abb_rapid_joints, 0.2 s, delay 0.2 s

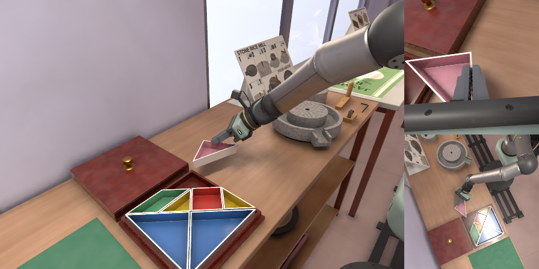R joints -63 55 -55 115 -43 -47 -108, 619 251 100, 67 41 -62, 46 -88 -9, 3. Torso joints 496. Base. Camera 155 775 554, 60 -60 -52, -73 -69 -5
MoveAbsJ [-63.4,55.0,-55.4,115.5,-43.0,-47.0,-108.4], vmax, fine, tool0;
g_MoveTo 2.6;
Set_torso [496.1];
Set_base [0.0,0.0,0.0];

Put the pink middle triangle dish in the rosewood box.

MoveAbsJ [-76.2,54.9,-54.6,112.7,-30.6,-23.1,-99.8], vmax, fine, tool0;
g_MoveTo 0.0;
Set_base [0.0,0.1,0.0];
